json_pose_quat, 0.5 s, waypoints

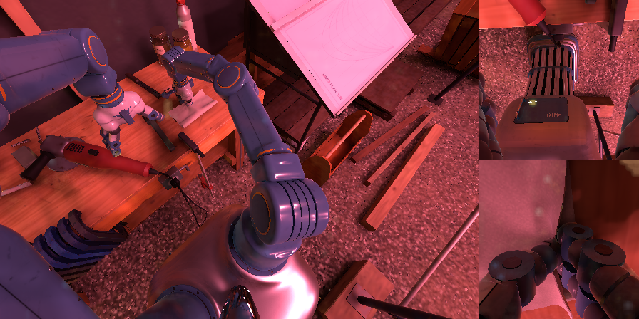R 653 -335 950, 12 -2 -99, 98 -16 13, 0, tips 0 -7 116, 16 8 120, -16 8 120. L 442 -74 1187, 0 0 -100, 0 -100 0, 115, tips 0 72 116, 15 -71 117, -15 -71 117. Camera 26 -45 1620, 33 -33 -88, -71 -71 0
{"right": {"position": [0.653, -0.335, 0.950], "rotation": [0.048, 0.761, 0.646, 0.041], "gripper": 0.000, "thumb": [0.000, -0.007, 0.116], "index": [0.016, 0.008, 0.120], "middle": [-0.016, 0.008, 0.120]}, "left": {"position": [0.442, -0.074, 1.187], "rotation": [0.000, 1.000, 0.000, 0.000], "gripper": 0.115, "thumb": [0.000, 0.072, 0.116], "index": [0.015, -0.071, 0.117], "middle": [-0.015, -0.071, 0.117]}}

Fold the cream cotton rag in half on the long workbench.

{"right": {"position": [0.656, -0.335, 0.950], "rotation": [0.053, 0.759, 0.647, 0.044], "thumb": [0.000, -0.002, 0.112], "index": [0.015, 0.005, 0.118], "middle": [-0.015, 0.005, 0.118]}, "left": {"position": [0.441, -0.074, 1.187]}}
